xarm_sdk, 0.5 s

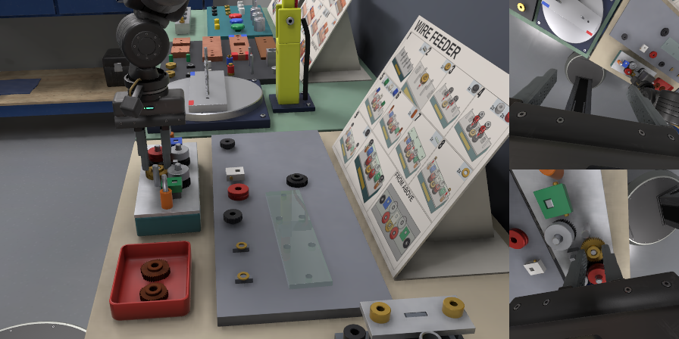R 357 -256 71, 0 0 -100, -96 28 0, 25. L 457 -10 447, 0 0 -100, 0 -100 0, 110. Camera 196 -1110 504, 33 82 -47, 93 -38 -2
right.set_servo_cartesian([356.8, -255.6, 71.1, -179.9, -0.1, -106.0])
right.set_gripper_position(191)
left.set_servo_cartesian([457.2, -10.0, 447.0, -180.0, 0.0, 0.0])
left.set_gripper_position(850)

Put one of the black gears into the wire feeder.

right.set_servo_cartesian([356.4, -255.1, 104.2, -179.9, -0.1, -106.1])
left.set_servo_cartesian([457.1, -9.9, 447.0, -180.0, 0.0, 0.0])
